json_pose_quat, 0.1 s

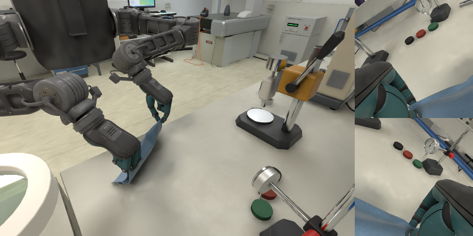R 662 -100 84, 0 0 -100, 84 54 0, 0, tips 16 39 123, 16 54 124, 7 45 62, -10 43 56. L 540 81 84, -1 0 -100, -85 -53 1, 0, tips 15 -41 123, 16 -56 124, 7 -45 62, -10 -43 56. Camera 985 -206 450, -64 52 -57, 63 78 0
{"right": {"position": [0.662, -0.100, 0.084], "rotation": [0.002, -0.481, -0.876, -0.002], "gripper": 0.000, "thumb": [0.016, 0.039, 0.123], "index": [0.016, 0.054, 0.124], "middle": [0.007, 0.045, 0.062], "ring": [-0.010, 0.043, 0.056]}, "left": {"position": [0.540, 0.081, 0.084], "rotation": [0.004, 0.874, -0.486, -0.003], "gripper": 0.000, "thumb": [0.015, -0.041, 0.123], "index": [0.016, -0.056, 0.124], "middle": [0.007, -0.045, 0.062], "ring": [-0.010, -0.043, 0.056]}}

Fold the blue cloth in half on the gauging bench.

{"right": {"position": [0.695, -0.079, 0.055], "rotation": [-0.002, -0.482, -0.876, -0.003], "thumb": [0.016, 0.047, 0.120], "index": [0.017, 0.046, 0.121]}, "left": {"position": [0.572, 0.102, 0.054], "rotation": [0.004, 0.874, -0.486, -0.001], "thumb": [0.017, -0.049, 0.121], "index": [0.017, -0.048, 0.121], "ring": [-0.010, -0.042, 0.056]}}
